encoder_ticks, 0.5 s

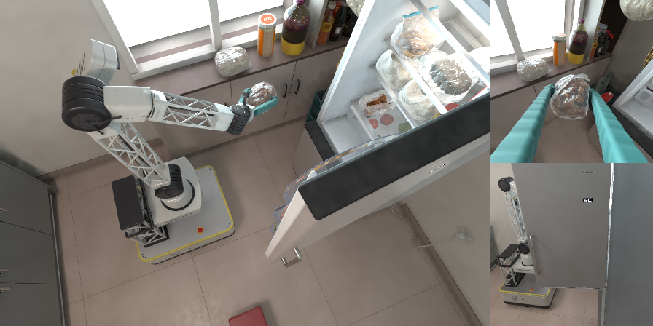R joints 7 -9 134 69 43 75, 657 195 996, 53 59 -62, 75 -66 2, 121. Torso joints 180. Camera 269 -629 2206, 14 38 -92, 94 -35 -1
2126,1948,3574,2839,2542,2900,121,180

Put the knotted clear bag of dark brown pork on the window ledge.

2028,1934,3607,2829,2604,2853,113,180
